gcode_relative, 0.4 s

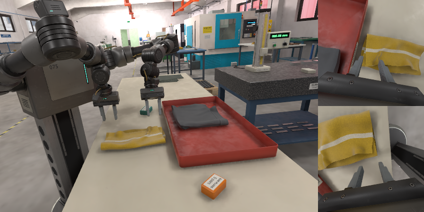R 282 66 97, -6 7 -100, -74 -67 0, 44. L 444 201 100, 34 -37 -86, -74 -68 0, 44. Base. Camera 981 -428 444, -59 73 -35, 79 60 -7

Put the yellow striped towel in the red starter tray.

T1 G91 G1 X35.3 Y-16.0 Z-40.4 A3.0 B2.7 C0.2 S44.2
T2 G91 G1 X3.6 Y-27.4 Z-44.0 A0.4 B0.3 C0.0 S44.2
